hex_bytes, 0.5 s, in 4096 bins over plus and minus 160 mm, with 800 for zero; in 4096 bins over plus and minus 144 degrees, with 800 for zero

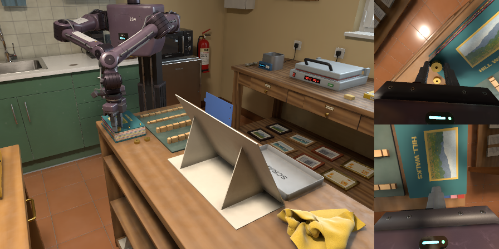R -350 535 1271, 9 98 -15, -86 0 -51, 0. L -302 534 1090, 0 100 0, 32 0 95, 33. Base. Camera 603, 0 43 90, 100 0 0

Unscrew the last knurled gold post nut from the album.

800800800800800800FFC8017FD8008067FCB8CB42800800800
